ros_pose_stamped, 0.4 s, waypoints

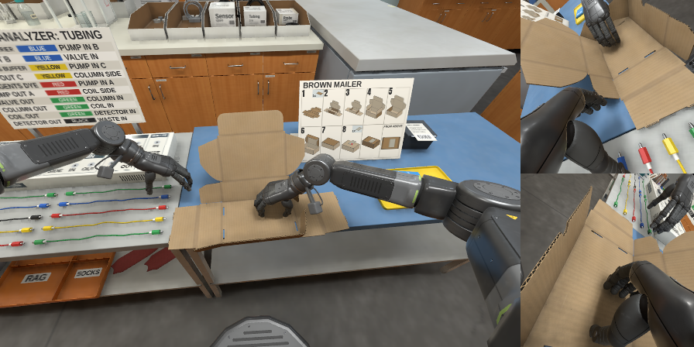R 443 -65 818, 0 1 -100, 11 99 1, 57, tips 15 11 124, 21 83 126, 4 83 125, -12 83 122, -27 86 109. L 514 262 870, -6 3 -100, -14 99 3, 96, tips 15 12 123, 21 -106 124, 4 -106 125, -12 -107 122, -28 -103 103. Base. Head -3 46. Camera 88 -3 1398, 67 -3 -74, -5 -100 0
right_pose: {position: {x: 0.4433, y: -0.0652, z: 0.8177}, orientation: {x: -0.053, y: -0.999, z: -0.007, w: 0.001}}
right_gripper: {position: 0.0573}
right_thumb: {thumb_x: 0.0151, thumb_y: 0.0106, thumb_z: 0.1242}
right_index: {index_x: 0.0212, index_y: 0.0830, index_z: 0.1255}
right_middle: {middle_x: 0.0042, middle_y: 0.0828, middle_z: 0.1253}
right_ring: {ring_x: -0.0124, ring_y: 0.0834, ring_z: 0.1217}
right_little: {little_x: -0.0271, little_y: 0.0855, little_z: 0.1089}
left_pose: {position: {x: 0.5144, y: 0.2618, z: 0.8699}, orientation: {x: 0.073, y: -0.997, z: -0.015, w: 0.027}}
left_gripper: {position: 0.0960}
left_thumb: {thumb_x: 0.0151, thumb_y: 0.0125, thumb_z: 0.1228}
left_index: {index_x: 0.0211, index_y: -0.1056, index_z: 0.1239}
left_middle: {middle_x: 0.0043, middle_y: -0.1063, middle_z: 0.1254}
left_ring: {ring_x: -0.0123, ring_y: -0.1065, ring_z: 0.1220}
left_little: {little_x: -0.0280, little_y: -0.1029, little_z: 0.1031}
base: {forward: 0.0000, left: 0.0000, turn_left: 0.000}
head: {pan: -0.050, tilt: 0.801}

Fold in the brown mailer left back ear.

right_pose: {position: {x: 0.4433, y: -0.0641, z: 0.8028}, orientation: {x: -0.052, y: -0.999, z: -0.007, w: 0.000}}
right_gripper: {position: 0.0572}
right_thumb: {thumb_x: 0.0152, thumb_y: 0.0106, thumb_z: 0.1241}
right_index: {index_x: 0.0212, index_y: 0.0833, index_z: 0.1255}
right_middle: {middle_x: 0.0042, middle_y: 0.0822, middle_z: 0.1248}
right_ring: {ring_x: -0.0124, ring_y: 0.0832, ring_z: 0.1217}
right_little: {little_x: -0.0272, little_y: 0.0855, little_z: 0.1089}
left_pose: {position: {x: 0.5133, y: 0.2619, z: 0.8705}, orientation: {x: 0.073, y: -0.997, z: -0.015, w: 0.027}}
left_thumb: {thumb_x: 0.0152, thumb_y: 0.0126, thumb_z: 0.1233}
left_middle: {middle_x: 0.0043, middle_y: -0.1061, middle_z: 0.1253}
left_ring: {ring_x: -0.0123, ring_y: -0.1061, ring_z: 0.1220}
left_little: {little_x: -0.0283, little_y: -0.1034, little_z: 0.1023}
head: {pan: -0.052, tilt: 0.800}
